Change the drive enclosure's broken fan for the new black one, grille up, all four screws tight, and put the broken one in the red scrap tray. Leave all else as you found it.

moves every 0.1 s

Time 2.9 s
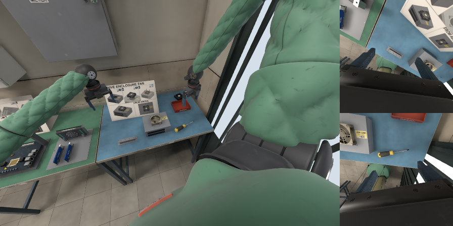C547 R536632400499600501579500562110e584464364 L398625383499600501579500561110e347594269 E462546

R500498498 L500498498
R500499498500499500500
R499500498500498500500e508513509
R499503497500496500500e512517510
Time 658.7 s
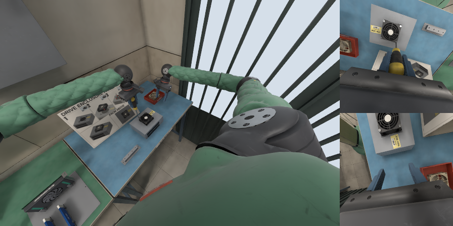C550 R484655412474590465419499558066e612600379 L445633375502600498444500417029e355576286 E462550

L500505499500511500500
L500505497501516500500
L500505497501519500500
L500505499500520500500
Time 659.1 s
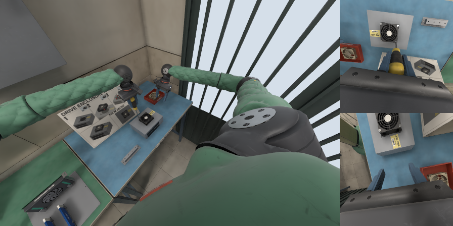C550 R484655413474590465419499558066e612600379 L445633375501600499429500429029e354575286 E462550

L500505499500521500500
L499505499500521499500
L499505497501517499500
L500505497501512500500
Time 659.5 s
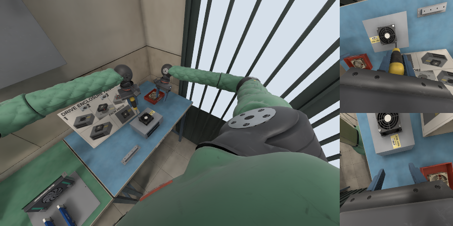C550 R484655413474590465419499558066e612600379 L445633375501600498413500451029e354574286 E462550

L500505497501509500500
L499505499500508499500
L499505499500508499500
L500505499500508500500
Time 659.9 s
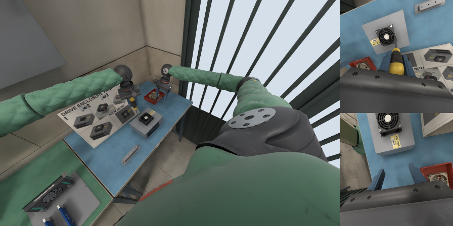C550 R484655413474590465419499558066e612600379 L445633375501600498408500460029e354574286 E462550

L500505497501508500500
L500505497501508500500
L499505499500508499500
L500505499500508500500
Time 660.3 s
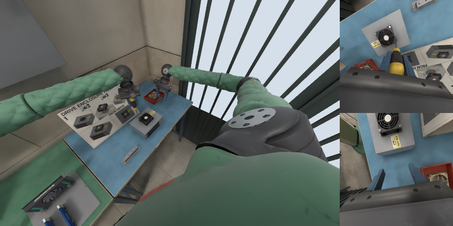C550 R484655413474590465419499558066e612600379 L444633375501600498405500469029e354573287 E462550

L500505497501508500500
L500505497501508500500
L499505499500507499500
L499505499500507499500
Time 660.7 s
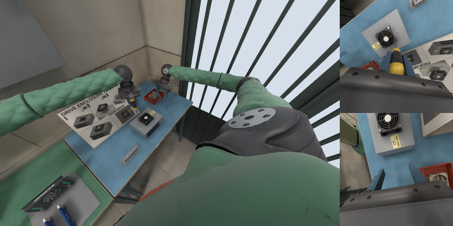C550 R484655413474590465419499558066e612600379 L444633375501600498402500478029e354573287 E462550

L500505499500508500500
L500505497501508500500
L500505498501508500500
L499505499500508499500
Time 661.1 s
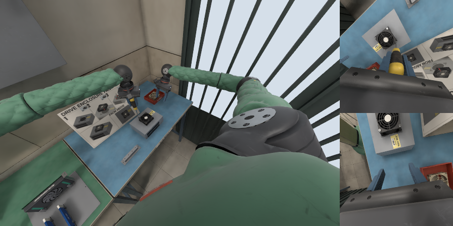C550 R484655413474590465419499558066e612600379 L444633375501600498401500488029e354572286 E462550

L500505499500508500500
L500505498501508500500
L500505498501508500500
L500505497501508500500
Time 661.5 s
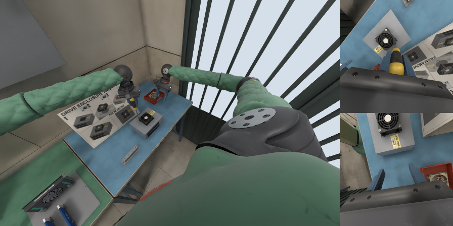C550 R484655413474590465419499558066e612600379 L444633375500600498400500497029e354572287 E462550

L500505497501508500500
L499505499500508499500
L499505499500508499500
L500505499500508500500
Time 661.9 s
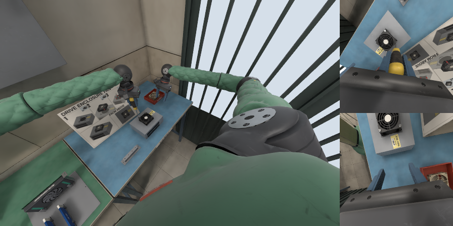C550 R484655413474590465419499558066e612600379 L444633375501600498400501507029e354572287 E462550

L500505498501508500500
L500504498501508500500
L500505498501508500500
L500505499500508500500
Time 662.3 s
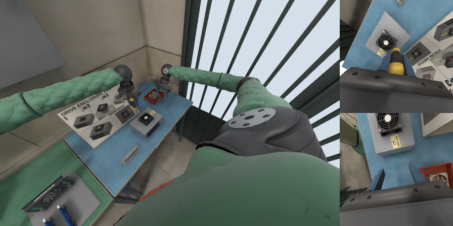C550 R484655413474590465419499558066e612600379 L444633375500600498401500516029e354571287 E462550

L500505499500508500500
L499505498501508499500
L499505498501508499500
L500498498500498500500
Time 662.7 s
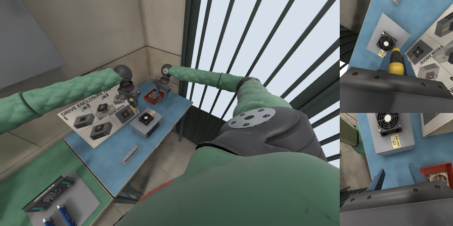C550 R484655413474590465419499558066e612600379 L444633375500600498403501525029e354571286 E462550

hold
hold
hold
hold
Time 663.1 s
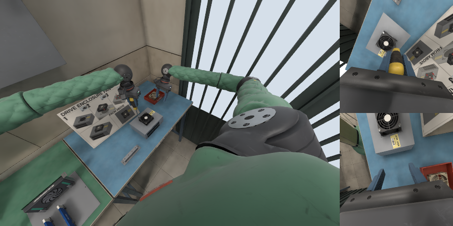C551 R484655412474590465419499558066e613599378 L444633375500600498402500522029e354571286 E462550

L500497499500499500500
L500496499500498500500
L500494498
L499493498
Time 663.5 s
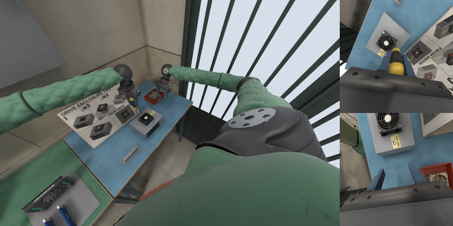C551 R484655412474590465419499558066e613599378 L444632375500600498402500520029e354571286 E462550

L499492499
L500492499500499500500
L501493499500495500500
L502495498500489500500
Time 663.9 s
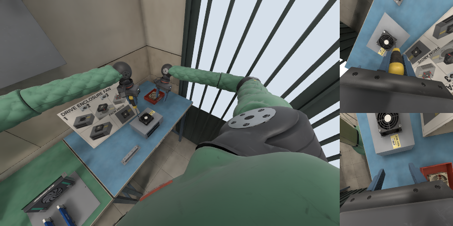C551 R484655412474590465419499558066e613599378 L445630375500600498401500517029e354570286 E462550

L504497498500479500500
L507498499500469501500
L508499499500460501500e510507508
L509499499500452500500
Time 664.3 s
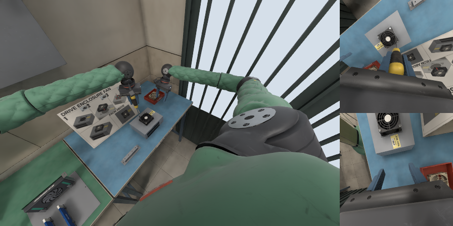C551 R484655412474590465419499558066e613599378 L447630375500600498404500473029e356572288 E462550

L510499499500449500500
L511499499500448501500e511512509
L511498500500448501500
L510499500500448500500
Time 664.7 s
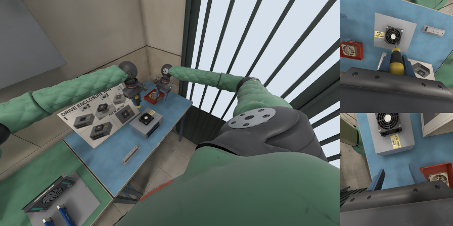C551 R484655412474590465419499558066e613599378 L452629376501600498449499414029e359575290 E462550

L510499500500447500500e511512507
L509499500500447500500
L509498500500448500500
L510499499500448500500
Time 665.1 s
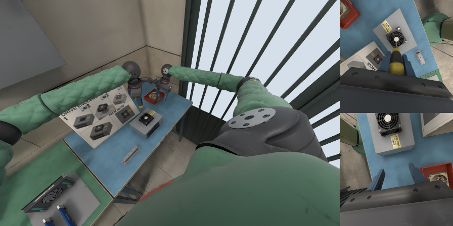C551 R484655412474590465419499558066e613599378 L456630376502600499524499403029e362581291 E462550

L511498500500448501500e514513509
L511498501500447501500
L510499501500447500500
L509499501500448500500
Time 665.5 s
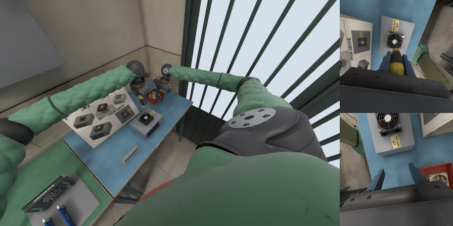C551 R484654412474590465419499558066e612599378 L461629378501600500585499448029e366586294 E462550

L509498500500447500500e514515506
L509498500500447500500
L509499500500448500500
L509500500500448500500
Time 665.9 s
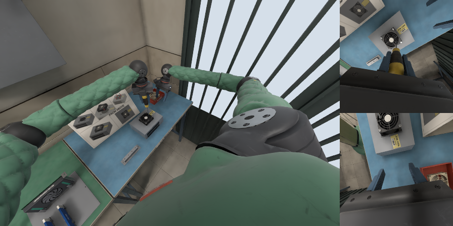C551 R484655412474590465419499558066e612599378 L464630379501600501597499523029e371593295 E462550

L510499501500448501500e517517506
L510499500500450501500e515512506
L508498499501455500500e506492508
L506498498501463500500e498474509
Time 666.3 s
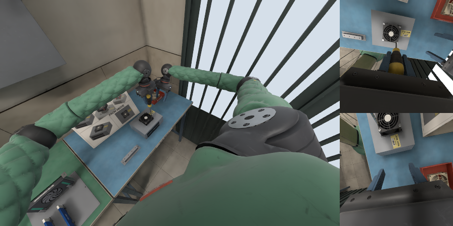C551 R484655412474590465419499558066e612599378 L468630379499600501557500582029e375597296 E462550

L503498500500474500500e499478508
L503499499500484500500
L502499498500492500500
hold
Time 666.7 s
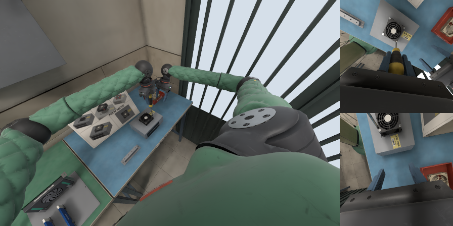C551 R484655412474590465419499558066e612599378 L469630380499600501532500595029e374591298 E462550

hold
hold
L499499498
L499500498
L499502498
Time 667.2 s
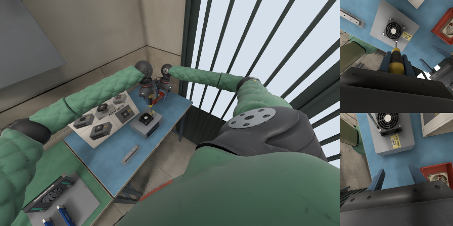C551 R484655412474590465419499558066e612599378 L469631380499600500532500595029e374592298 E462550

L500503499
L500503499
L500502498
L500502498
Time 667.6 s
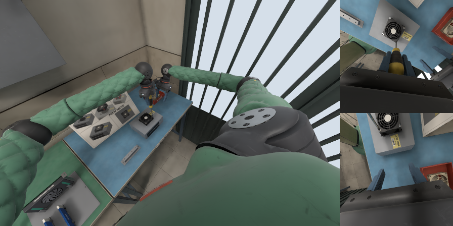C551 R484655412474590465419499558066e612599378 L469632380499600501532500595029e374593298 E462550

L499502498500500500500
hold
hold
L500501499
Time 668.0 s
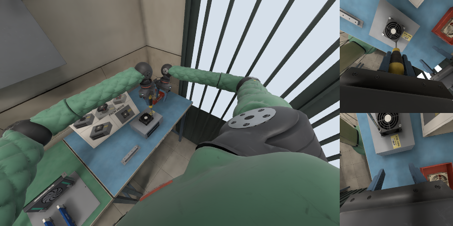C551 R484655412474590465419499558066e612600378 L469632380499600501532500595029e374593298 E462550

hold
hold
hold
L499501497501502500500
L499501498500510500500
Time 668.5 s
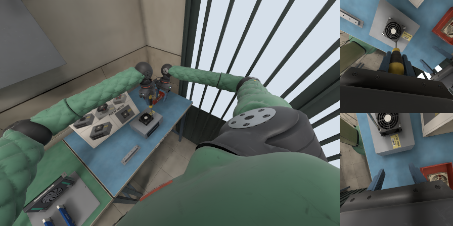C551 R484655412474590465419499558066e612600378 L469632380499600501533500594029e374593298 E462550

L499501498500520500500
L501501498500529501500
L501501498500535501500
L499500498500537500500
